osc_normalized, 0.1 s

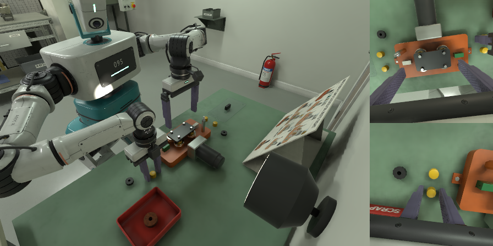R 407 -207 15, 0 0 -100, 29 96 0, 38. L 425 -10 143, 0 0 -100, -29 -96 0, 128. Base. Camera 692 -508 575, -35 69 -64, 89 45 -1

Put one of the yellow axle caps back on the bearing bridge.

[0.000, 0.000, 0.000, 0.000, 0.000, 0.000, 1.00, 0.008, 0.047, -0.003, 0.000, 0.000, 0.000, -0.37, 0.000, 0.000, 0.000]
